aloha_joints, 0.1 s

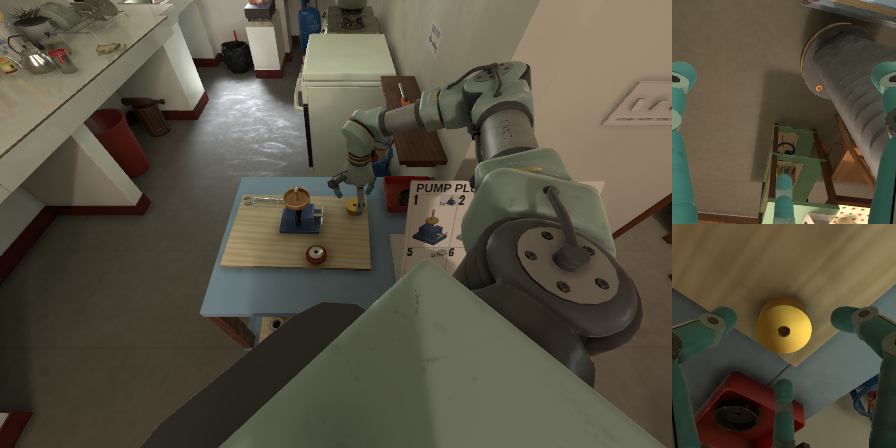R joints 88 64 -119 88 -109 70 -142, 459 -463 63, 0 0 -100, 84 -54 0, 85, tips 0 -51 147, 44 25 147, -44 25 146. L joints 126 47 -101 109 -102 120 -68, 420 230 429, 0 0 -100, 0 -100 0, 142, tips 0 82 147, 71 -41 147, -71 -41 147. Torso joints 498. Base. Head -41 53. Camera 82 -50 665, 45 -40 -80, -66 -75 0
[2.201, 0.812, -1.757, 1.909, -1.786, 2.087, -1.191, 1.00, 0.000, 0.082, 0.147, 0.071, -0.041, 0.147, -0.071, -0.041, 0.147, 1.541, 1.116, -2.076, 1.539, -1.906, 1.216, -2.480, 0.60, 0.000, -0.051, 0.147, 0.044, 0.025, 0.147, -0.044, 0.025, 0.146, 0.498, 0.000, 0.000, 0.000, -0.720, 0.918]

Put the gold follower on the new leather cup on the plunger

[2.200, 0.811, -1.757, 1.908, -1.786, 2.086, -1.192, 1.00, 0.000, 0.082, 0.147, 0.071, -0.041, 0.147, -0.071, -0.041, 0.147, 1.541, 1.114, -2.076, 1.541, -1.907, 1.217, -2.477, 0.61, 0.000, -0.051, 0.146, 0.044, 0.025, 0.146, -0.044, 0.025, 0.146, 0.498, 0.000, 0.000, 0.000, -0.720, 0.918]
